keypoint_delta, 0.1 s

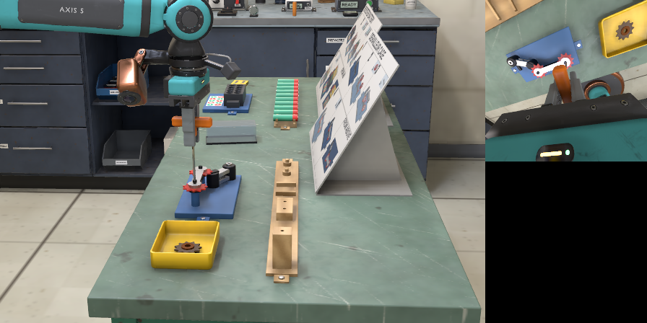R -99 409 1318, 0 100 0, -21 0 -98, 16. Camera 556, 0 33 94, 100 1 0

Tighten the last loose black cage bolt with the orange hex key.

R500503500497501483504501515
